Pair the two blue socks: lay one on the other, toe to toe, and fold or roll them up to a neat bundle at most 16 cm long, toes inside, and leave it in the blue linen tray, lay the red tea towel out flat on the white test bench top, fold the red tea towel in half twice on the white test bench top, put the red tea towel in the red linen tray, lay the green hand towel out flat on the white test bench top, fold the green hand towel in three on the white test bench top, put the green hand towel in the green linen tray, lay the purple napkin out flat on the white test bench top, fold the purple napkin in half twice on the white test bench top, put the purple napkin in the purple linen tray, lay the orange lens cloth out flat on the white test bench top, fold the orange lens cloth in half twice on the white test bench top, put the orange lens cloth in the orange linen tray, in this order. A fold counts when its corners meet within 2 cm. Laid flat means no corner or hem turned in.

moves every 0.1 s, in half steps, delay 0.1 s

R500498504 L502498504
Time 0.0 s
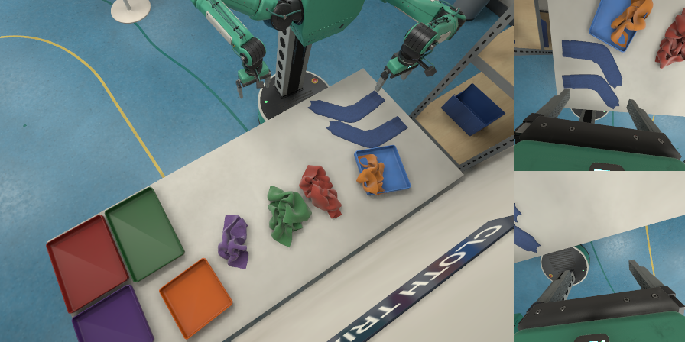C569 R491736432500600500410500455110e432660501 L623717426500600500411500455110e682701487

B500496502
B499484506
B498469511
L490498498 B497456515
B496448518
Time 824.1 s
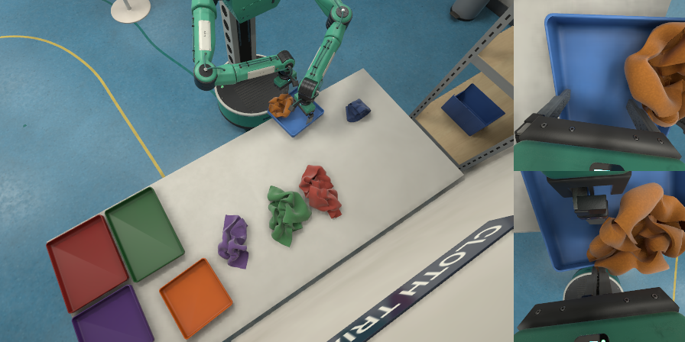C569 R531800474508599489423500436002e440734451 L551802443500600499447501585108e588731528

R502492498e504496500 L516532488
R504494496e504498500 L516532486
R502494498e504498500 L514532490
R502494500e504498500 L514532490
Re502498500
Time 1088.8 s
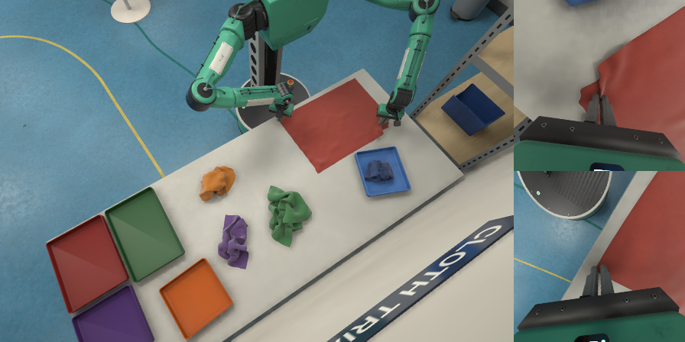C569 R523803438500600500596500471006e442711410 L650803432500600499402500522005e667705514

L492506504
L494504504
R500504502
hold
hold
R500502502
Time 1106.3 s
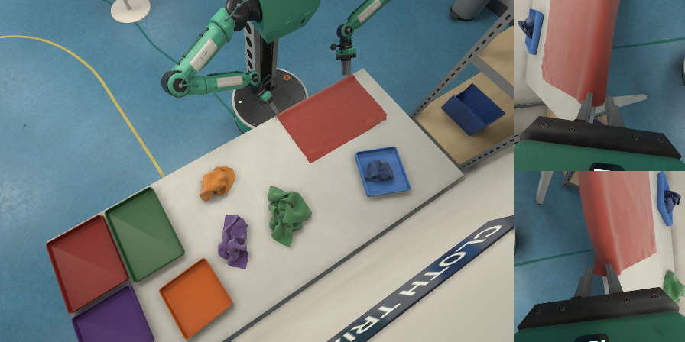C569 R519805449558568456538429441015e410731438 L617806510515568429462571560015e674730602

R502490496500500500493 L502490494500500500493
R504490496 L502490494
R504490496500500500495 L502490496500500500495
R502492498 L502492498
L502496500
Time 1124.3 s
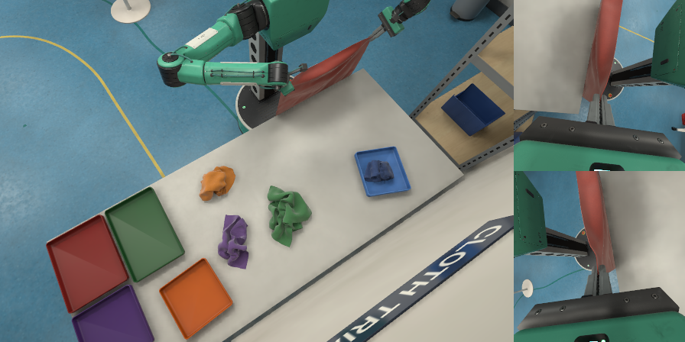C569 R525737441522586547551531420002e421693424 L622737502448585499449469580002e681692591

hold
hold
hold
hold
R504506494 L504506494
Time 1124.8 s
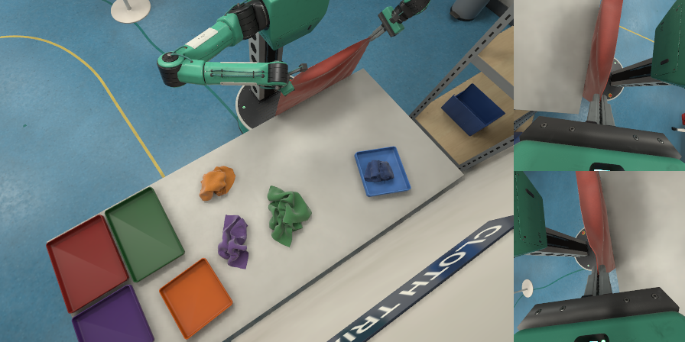C569 R525737441522586547551531420002e420693424 L622737502448585499449469580002e681692591

R510514484502500502500 L510514484502500502500
R516522472506500502500 L516522472506500504500
R522528462506502504500 L520528462506500504500
R522532460506502504500 L522532460506500502500
R522532460504500502500 L524532460506500502500
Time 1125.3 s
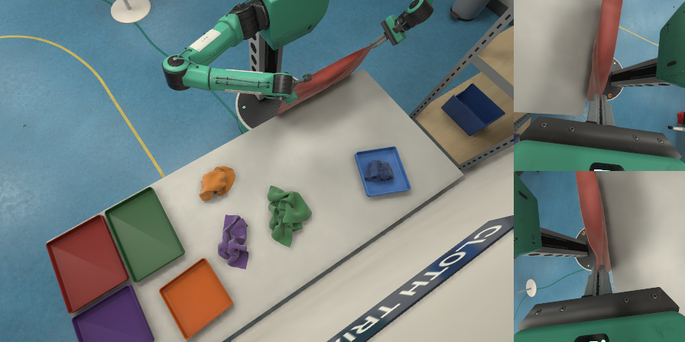C569 R530743433520584551550536421002e427694420 L626743494446584503450465579002e682692582

R522532460504500502500e536498478 L524532462504502502500e504496450
R522532462504502504500 L522532462504500502500e502496450
R522532462504502504500 L524532460506500502500e502500450
R522534462506500502500 L524532460506500504500e502506448
R524534462506500502500 L524532462
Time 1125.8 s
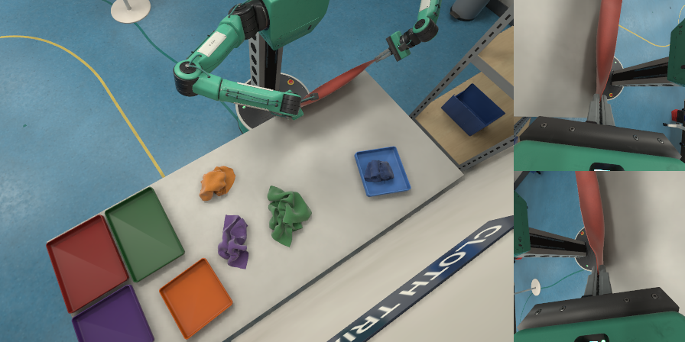C569 R535752423518582554549540422002e434694415 L632751484444582508451460578002e683692572

R524534464 L522534464504500502500
R522536466502502502500 L522536464504500502500
R522536466502500504500 L522536464504500502500
R524534464504500504500e550510480 L524534464
R524534464e550510482 L524534464502500502500
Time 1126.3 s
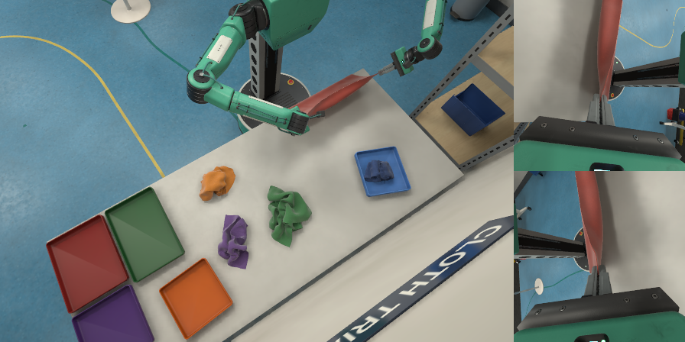C569 R542762413516581557548544424002e445697410 L639761474442580511453456576002e683695559

R522534464502500502500e546514484 L522536464504500502500e494514448
R522534464504500502500e548520484 L522536466504500502500e492516448
R522534464504500502500e550520486 L524536464504500502500e490518448
R522536464504500502500e552524486 L524538464504498502500
R524536464502500502500e552524488 L522534462504498502500
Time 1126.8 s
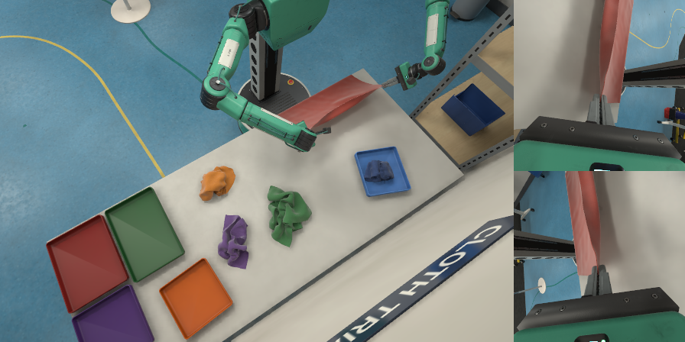C569 R549772401514578561547549426002e460702405 L646772463439578514454451574002e681700544

R524536464502502502500e556524488 L522534462
R522536464502502502500 L522536464502500502500
R522534462502500502500 L522536464
R522536464 L520538464502500500500
R524536464502500502500 L522536464502500500500
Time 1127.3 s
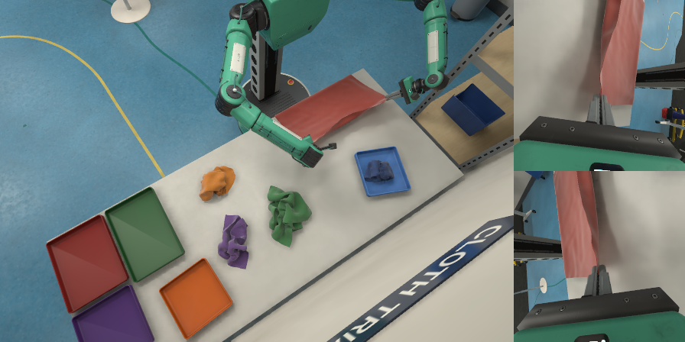C569 R556782391513577562546551427002e473709403 L652782452438577516455449573002e677708531

R524536464 L522536464502500500500
R522536464e566532500 L522536464502500500500
R524534464500500500500 L522536464
R524532464 L524534464500500500500e464552442
R524532462 L526534462e458558440
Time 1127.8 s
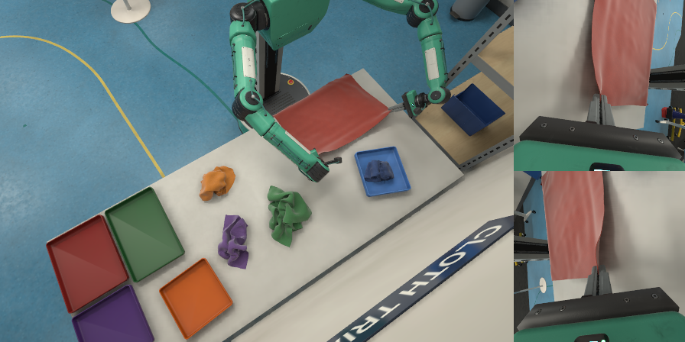C569 R562791381512576563545552428002e485716403 L658791443438576517455447572002e672716520

R524530464 L524532462e448552436
R520524472498500500500 L518524468498500498500
R514514480 L510516478
R504508492 L504508492
hold
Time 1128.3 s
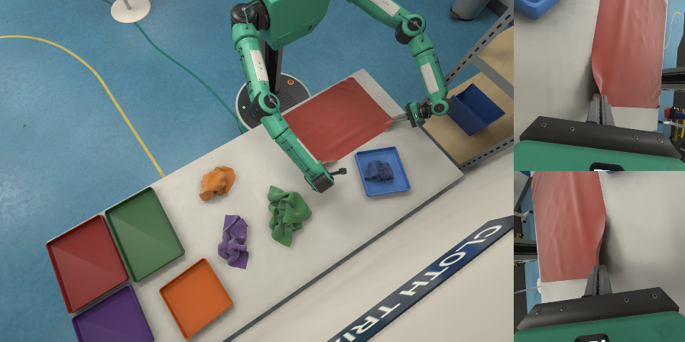C569 R567798373512577563545552428002e502725406 L663799434438577516455448573002e662726508

hold
hold
hold
hold
R498498502500500500514 L500496502500500500515
R498498500500500500520 L502496502500500500520
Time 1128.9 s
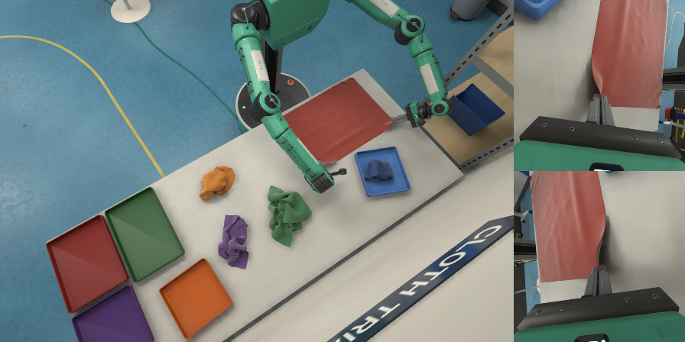C569 R567798373512577563545552427009e503726407 L664799434438577516455448573015e661727507

R498496496498500498500 L504496502498500498500
R496492494496500498503 L506494500496500498503
R492484486492500496500 L516486500492500496500
R492478480488500494503 L522478498490500492503
R490470476484498496500 L526468498490502486500
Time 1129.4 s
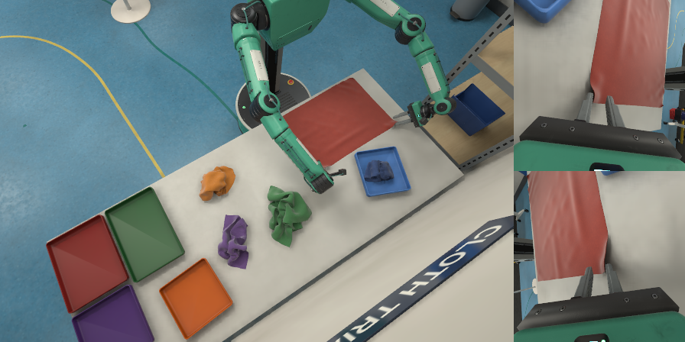C569 R566796369515580558547546425028e500724406 L668796433441580512453454575028e663725508

R492464480480496500500 L522464498490504482500
R496462490476494506500e490452494 L512462500496506476500
R498462502476492512500e496448496 L500464502502508474500
R500462506476490516500e506450500 L492464502504510472500e500450496
R500464508478492518504e508454502 L492466506504508472504e494448494
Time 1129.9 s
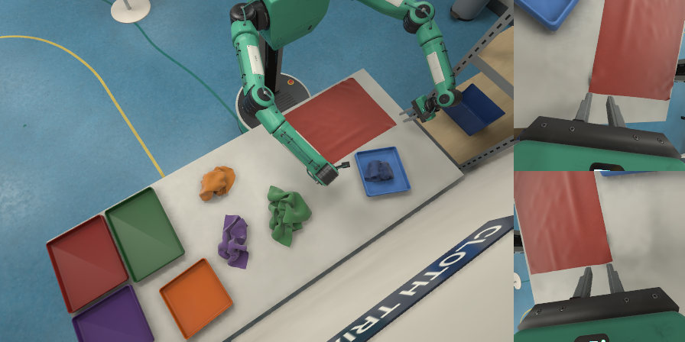C569 R565787366505591542549534420028e495710404 L670787432460591514450466579028e666712512

R500462508478492516500e512454504 L492462506504508472500
R498466512478490516500 L490464508506510472500
R494466518478490516500 L488466512506510474500
R490470524480492514500 L484470518504508476500
R482476534484496508500 L478476530500504484500
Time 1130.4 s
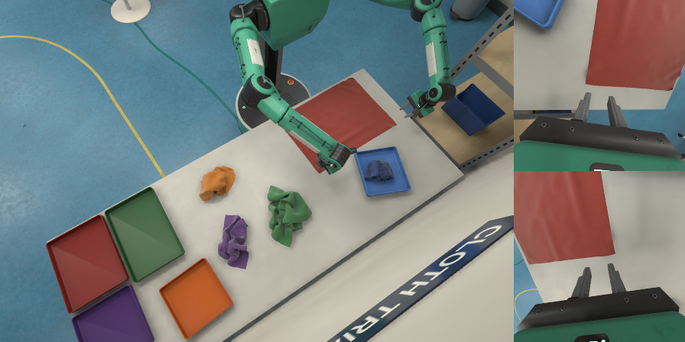C569 R565779369490597524551526418032e495699405 L668780434482596520449474582032e666701512

R474480544490498500503e462464502 L470480540496502492503
R468484554494500496500e446474500 L464484550494500496500e522470546
R464486558494500496495e436494496 L460484554494500496495e522468548
R464488560494500496500 L458486556494500496500e520472548
R464492560494500496500 L458492558494500496500e518480548
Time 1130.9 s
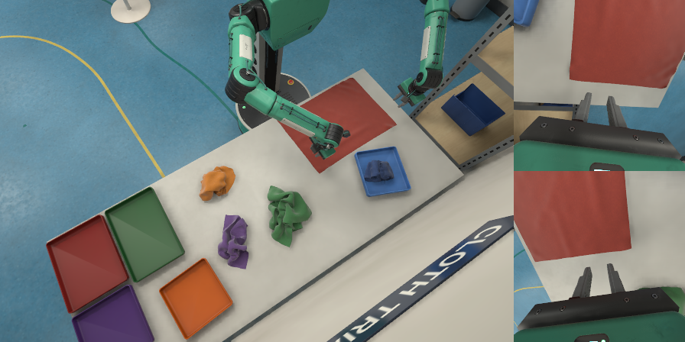C569 R557775382490598515552518417030e482690405 L659775446491598516448482583030e671690524

R464490562494500496500 L460492558494500498500e516482548
R462490562496500496500 L460488558494500498500e514482546
R462490562496500496500 L460488558494500496500e512482544
R462492560494500496500 L458490558494500496500
R464490560494500496500 L458490558494500496500e516508546
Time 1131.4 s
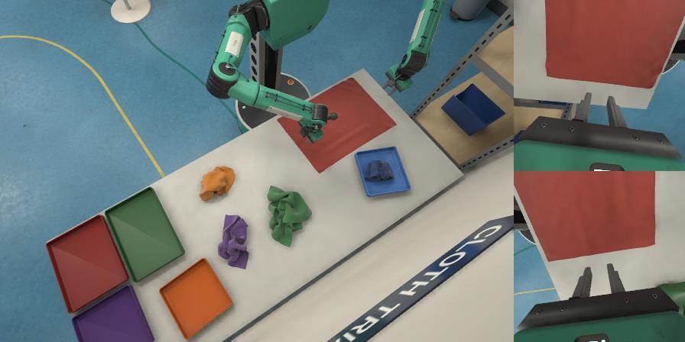C569 R548773398494599509553511416030e466686407 L648773461494599509447489584030e676684538

R464492562494500496500 L458490558494500496500e518516546
R464492562494500498500 L460492558494500498500e512506542
R464490560494500496500e454518506 L460490556494500498500
R464490560496500496500e450524506 L460490558494500496500
R464490556496500496500 L460488556494500496500
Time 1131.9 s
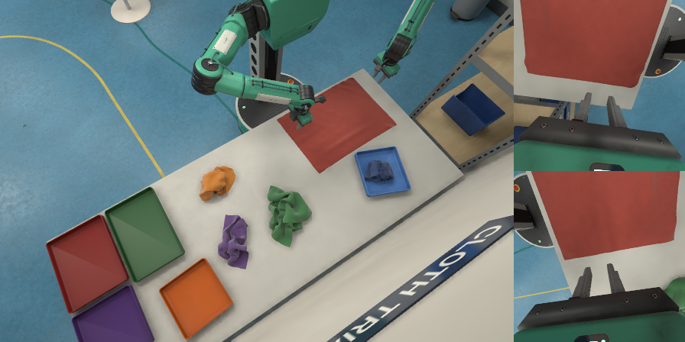C569 R538771414498600503553503415030e452685410 L638771476498600503447496585030e679684551

R470492548496500498500 L466492548496500498500
R480492536496500498500 L478494534498500498500
R490496520 L488498516
hold
hold
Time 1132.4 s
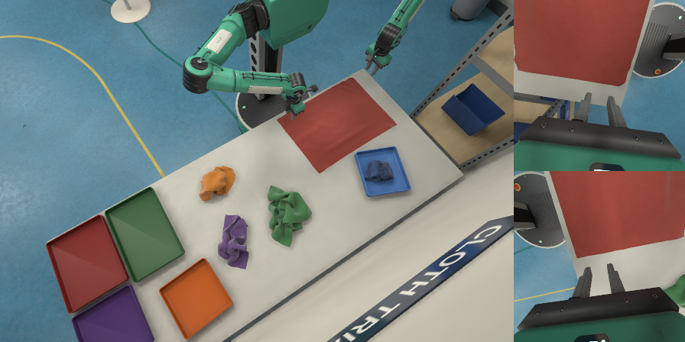C569 R533770423500600500553500415030e444687413 L631769485500600500447500585030e680683557

hold
L496504506500506500503
L492512510500514500495
L488520514500524500500
L488526514500530500497
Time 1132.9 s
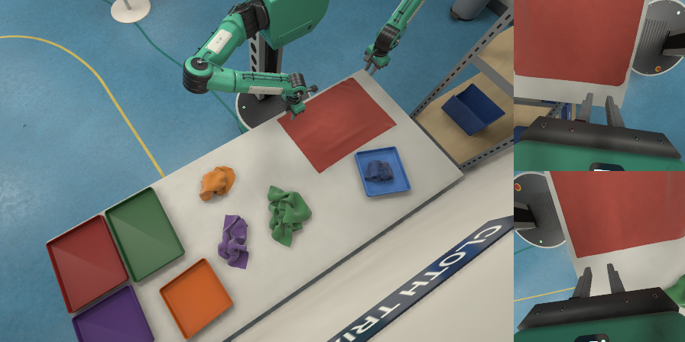C569 R533770423500600500553500415030e444687413 L630772486500600500456500590025e680684557

L486528516500532500500
L484528516500532500496
L484528516500532500500
L484530516500532500497
L484530516500532500500
